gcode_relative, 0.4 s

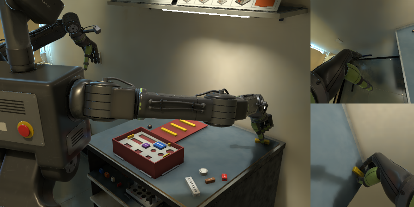R 525 -670 27, -1 -34 -94, 100 -3 0, 14, tips 15 26 124, 15 66 125, 6 44 74, -9 41 66, -22 39 59. L 567 87 281, 0 0 -100, -100 0 0, 96, tips 15 12 123, 21 -106 124, 4 -106 125, -13 -107 122, -28 -104 102. Base. Camera -637 -565 640, 89 26 -38, 28 -96 -2

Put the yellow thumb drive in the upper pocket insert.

T1 G91 G1 X-0.6 Y0.8 Z-1.2 A0.0 B0.0 C0.0 S14.7
